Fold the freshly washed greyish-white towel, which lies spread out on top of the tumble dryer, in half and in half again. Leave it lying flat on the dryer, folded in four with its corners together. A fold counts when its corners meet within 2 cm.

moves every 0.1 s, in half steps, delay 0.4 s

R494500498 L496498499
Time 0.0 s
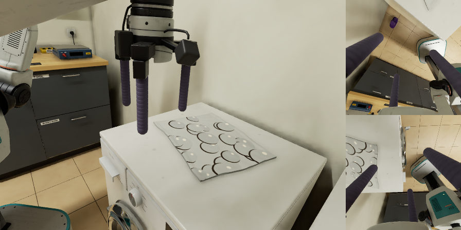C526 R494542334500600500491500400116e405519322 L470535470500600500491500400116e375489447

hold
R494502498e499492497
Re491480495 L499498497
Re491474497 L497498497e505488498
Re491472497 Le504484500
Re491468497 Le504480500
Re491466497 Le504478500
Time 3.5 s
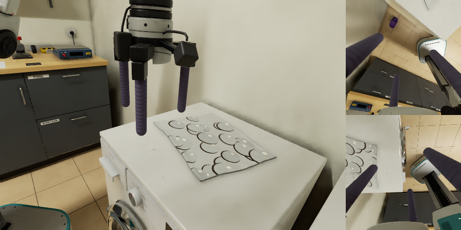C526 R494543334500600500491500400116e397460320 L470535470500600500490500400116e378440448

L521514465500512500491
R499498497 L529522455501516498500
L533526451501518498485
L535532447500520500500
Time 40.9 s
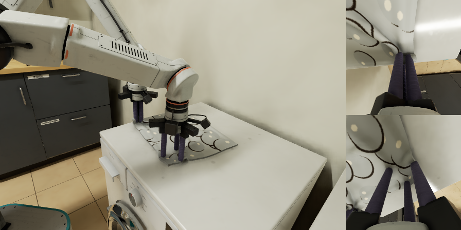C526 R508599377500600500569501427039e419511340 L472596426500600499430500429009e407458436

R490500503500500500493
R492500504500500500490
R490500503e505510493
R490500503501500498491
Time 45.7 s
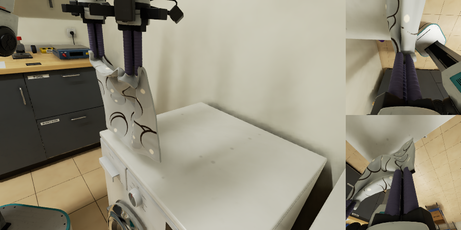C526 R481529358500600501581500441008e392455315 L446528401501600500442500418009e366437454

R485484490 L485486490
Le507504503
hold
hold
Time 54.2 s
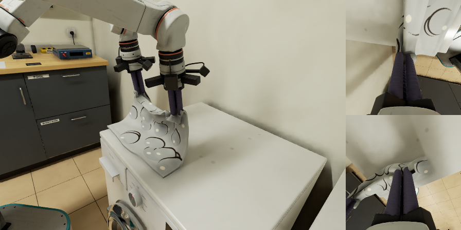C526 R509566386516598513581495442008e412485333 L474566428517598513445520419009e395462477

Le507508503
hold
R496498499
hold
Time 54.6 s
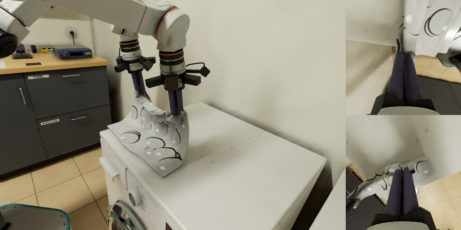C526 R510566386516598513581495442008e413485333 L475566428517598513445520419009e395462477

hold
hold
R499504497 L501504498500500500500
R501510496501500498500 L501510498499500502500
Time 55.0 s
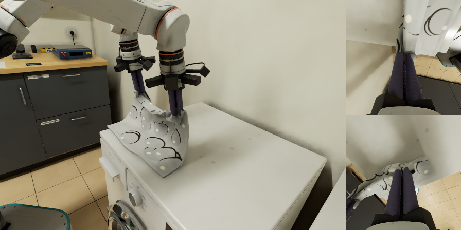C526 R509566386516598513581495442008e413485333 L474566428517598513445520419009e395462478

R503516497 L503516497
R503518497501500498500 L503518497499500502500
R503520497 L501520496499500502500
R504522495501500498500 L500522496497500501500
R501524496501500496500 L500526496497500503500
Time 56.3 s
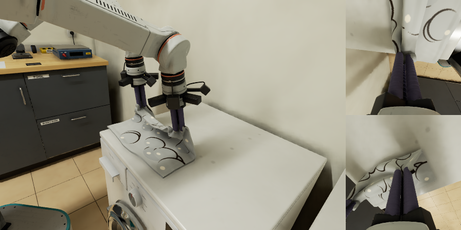C526 R511581384516598511581493442008e416492334 L475582426510599508444512418009e404470477

R484522486495498509500 L485520484496500505500e515522501
R482520485494498511500 L482520485496500505500
R481518482494500511500 L482518485496500505500
R480516484495500509500 L480514484497500503500
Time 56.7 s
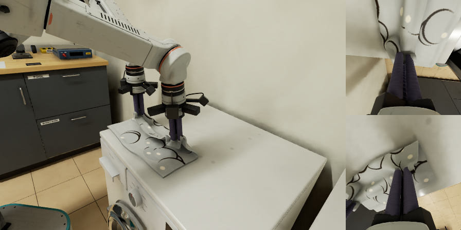C526 R510588382512599507582495442008e417497335 L473588423506600504444507418009e407473476

R478512485495498507500 L480512486497500503500
R480510486495498507500 L481510487497500503500
R483508487495500507500 L485508490497500503500
R489504494
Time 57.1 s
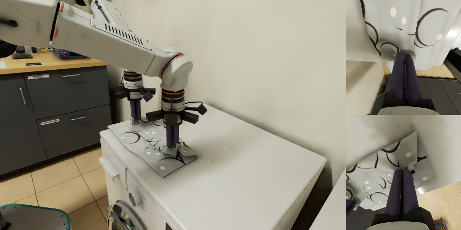C526 R507593378504600503582498443008e418501335 L470593419502600502443503418009e409476476

R493500497 L497498497
hold
hold
hold
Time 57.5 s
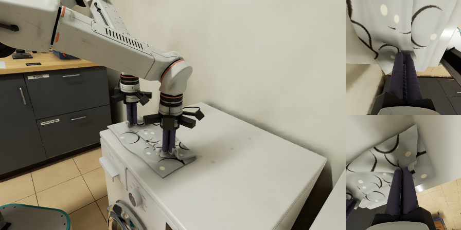C526 R504595376500600500583500444008e418502336 L467595418500600500443500418009e409477477

hold
R497506497 L496506499
R497512497 L496512499
R496514499 L497514497
R497508497501500498514 L497510497500500500514
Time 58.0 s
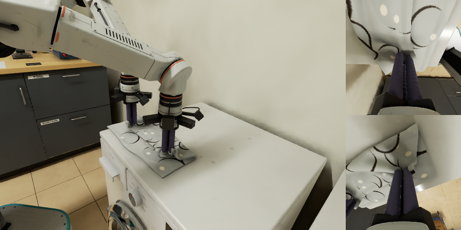C526 R503595376500600500583500444008e418501335 L467595417500600500443500418009e409476477

R496504494501500498505 L494504500500500500505
R495500492502500501511 L491500501500500500512
R495498490 L489498500
R494498487500500500514 L487498500500500500514
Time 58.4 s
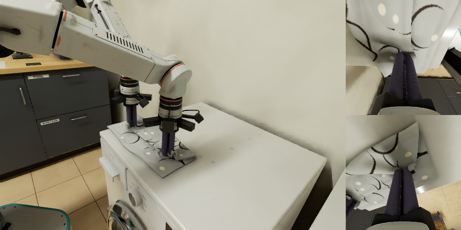C526 R503598376500600500583500444008e418503335 L467597417500600500443500418009e410477476

R495498485 L485498499
R497498486500500500507 L487498500500500500507
R497498486 L487498500e502506505
R494498487500500500507 L487498500500500500507
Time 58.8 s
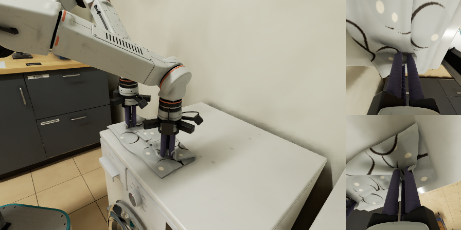C526 R503598375500600501583501444027e418501334 L465598417500600500443500418021e410477476

R496498488 L487498500
R496498488 L489498500
L492498499
hold
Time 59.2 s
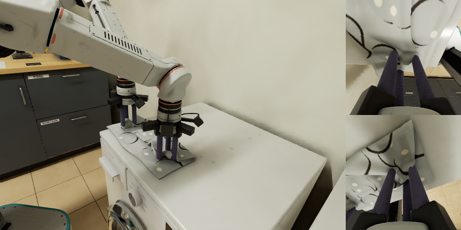C526 R503598372500600501583501444039e418500332 L463598418500600499443500418040e409477478

hold
hold
R496492499 L499494497
R496486499 L497488497
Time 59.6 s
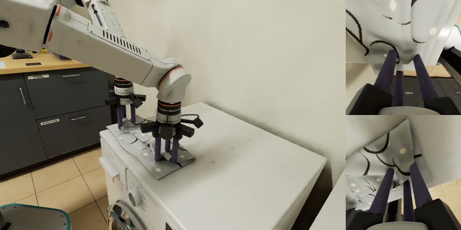C526 R503598371500600501583501444041e418499331 L461598418500600499443500418042e408476478

R497480497 L496480499
R497476497 L496474499
R498468499 L498468499
R498464499 L498464499e492494504
R496464499 L498466499
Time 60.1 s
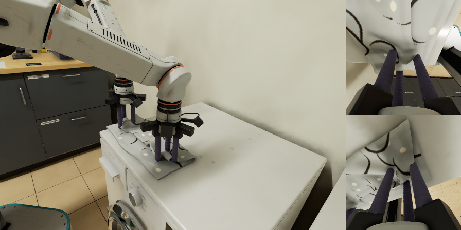C526 R503596371500600501583501444041e418498331 L461596418500600499443500418042e407475478

R496470499 L499470497
R497476497 L499476497
R497484497 L498484499
R496492499 L498492499
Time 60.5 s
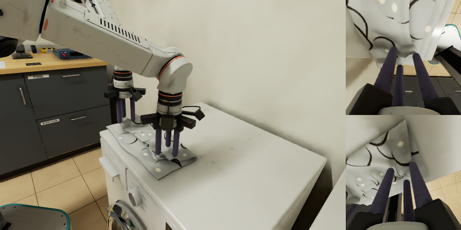C526 R503590371500600501583500444041e417494331 L461590418500600499443500418042e404472480

hold
hold
hold
R497498497500496500500 L496498499501492498500
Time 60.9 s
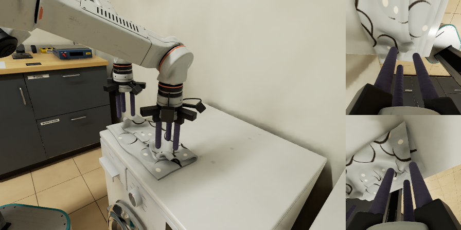C526 R503585371500600501583501444041e416493331 L461585418500600499443500418042e403471480

R500500496500492500500 L496498500501486498500
R500500496500488500500 L495498502500482500500e504500495
R501500496500488500500 L497500503500478500500
R502498494501486498500 L497500503500476500500
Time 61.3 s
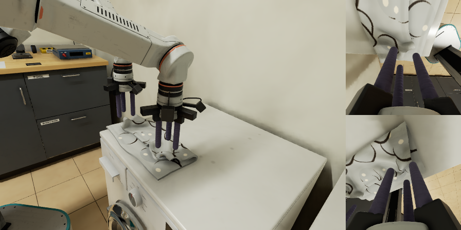C526 R503585371500600500583501445041e416493331 L461586418501600500445500416042e403470479

R502500494501484498500 L495498502500474500500
R503498493500482500500 L495498502500472500500e502494488
R502500494500482500505 L496500505502470501504
R502502494500482500500 L495502507502468501500
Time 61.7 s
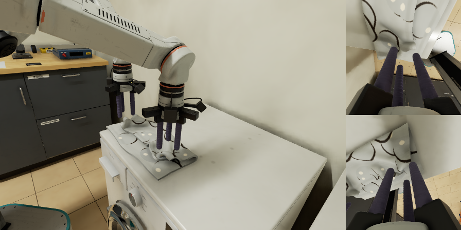C526 R504586370500600501588501453041e417494330 L461586419501600500460500409042e402469478

R503500493500480500500 L494500504500466500500e500494489
R503498493500480500497 L494500504500466500497
R502500494501480498500 L494500504500466500500
R502502494501480498500 L494500504500466500500
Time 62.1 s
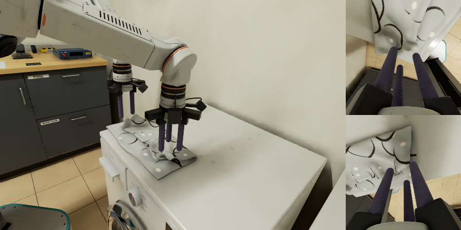C526 R505586369499600500594501466046e418496330 L460586420500600500482500402046e401465475

R503502493500480500500 L494500504501466498500
R505500493500480500500 L496500505500466500500e501492485
R504500495500480500500 L496500505500466500500
R502500494500480500500 L496500505500466500500
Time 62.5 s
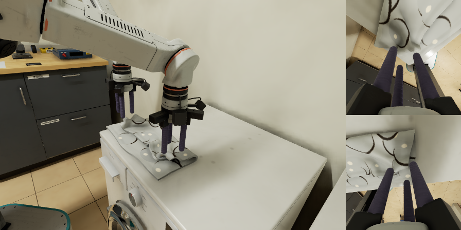C526 R506587368500600501598500481043e419498329 L459587421500600500509500400043e400463472

R500500494500482500504 L494498504500470500505e503494486
R503498493501484498500 L494500504500472500500
R502500494501484498500 L495500502500472500500
R500500496500484500500 L495500502500474500500
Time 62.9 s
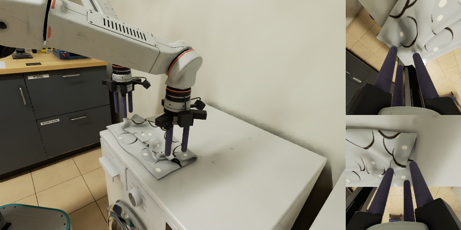C526 R508588367499600500600501497043e419501329 L459588423500600500535500406043e399459468

R500500496500486500500 L495500502502478501500
R500500496500488500500 L496498500500482500500e503500491
R500498496500492500500 L497498501501484498500
R499498497500496500500 L497498501500490500503
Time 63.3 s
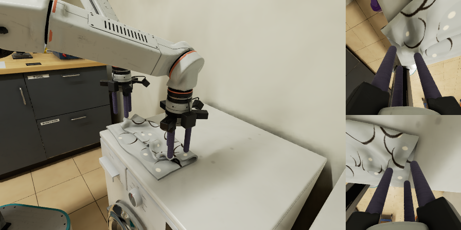C526 R509588366499600500600501510047e420503328 L458588424500600500554500416048e398457465

R496498499501498498503 L496498499500498500500
hold
R497496497500500500500 L498498499500500500495
R496498499500500500497 L498498499500500500500
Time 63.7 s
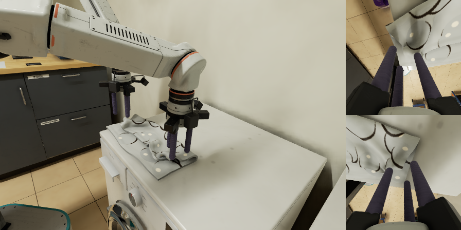C526 R510588366499600500599501516047e420505328 L458588424500600500564500423048e398456463

R496498499 L498498499
hold
hold
hold
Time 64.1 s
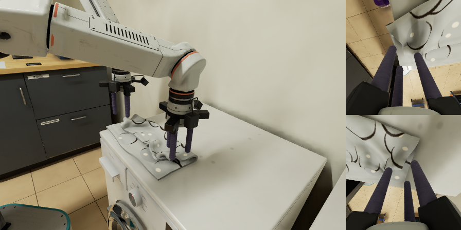C526 R510588366499600500599500516050e420504328 L458588424500600500563500423046e398456463

hold
R496506500 L498506499
R497516501 L499514502
R498524499 L499522502
R496526499 L500524500e522518499
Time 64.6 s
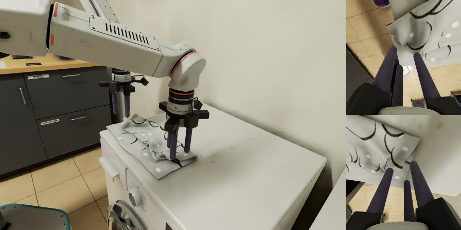C526 R510588366500600500599500516045e420504328 L458588424500600500563500423046e398456463

R494524498 L498524499
R495520496 L498522499
R495516496 L496516499
R497510497500500500493 L499508497500500500493
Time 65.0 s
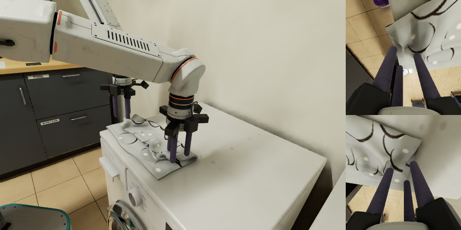C526 R510593366499600500599500517045e421507329 L458593425500600500563500423046e401458463

R496502499 L499502497
R494498500500500500486 L500498496501500498484
R493496502 L500498496
R493498502500500500490 L500498496500500500491
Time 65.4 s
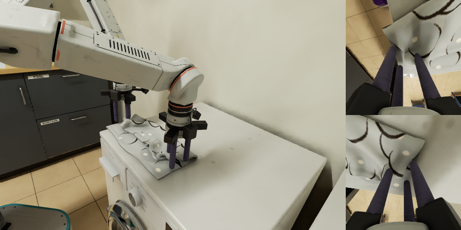C526 R510597366499600500599501516043e421509329 L458597425500600500563500423046e403460462

R493498502500500500490 L502498494
R493498502500500500490 L502498494500500500491
R493498502501500498490 L502498494
R491498501501500498490
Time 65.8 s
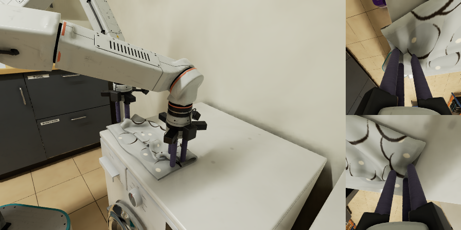C526 R509597367499600500599501517019e421509330 L459597424500600500563500423021e403460461

L500496496
hold
hold
R496498499500500500495 L498498499500500500487
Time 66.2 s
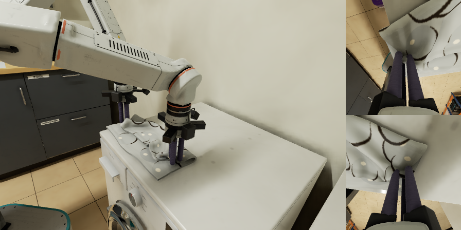C526 R508597368500600500599500517010e421507329 L459597424500600500563500423013e404460461

R496498499500500500495
R496498499500500500495
L497498497
hold
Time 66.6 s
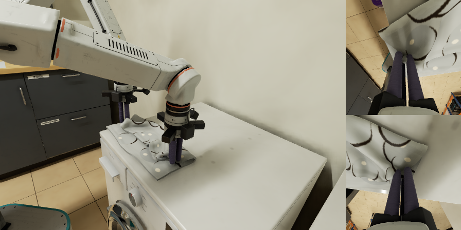C526 R508597368500600500599500516010e421507329 L460597423500600500563500423013e404460460

hold
R494496498
hold
hold
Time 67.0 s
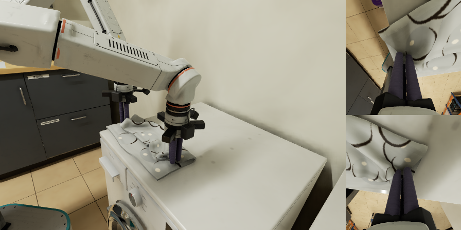C526 R508597368500600500599500516008e421508329 L460597423500600500563500423009e404460460

hold
hold
hold
R497492497e503518497 L497492501
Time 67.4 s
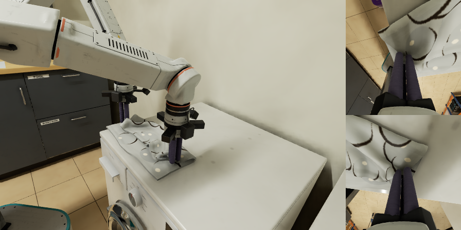C526 R508597368500600500599500516008e421507329 L460597423500600500563500423009e404460460

R498488495 L497488503
R498484495 L495484502
R496482494 L495482502
R496482492 L492484504
R495482490 L490486503
R494484487 L491484501
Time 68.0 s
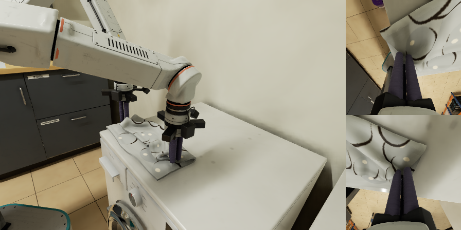C526 R508595367500600500599500516008e421507328 L459595424500600500563500423009e402460461

R494486487 L489484500
R495486485 L485486501
R492488482 L483488500e497496507
R491490479 L481488499
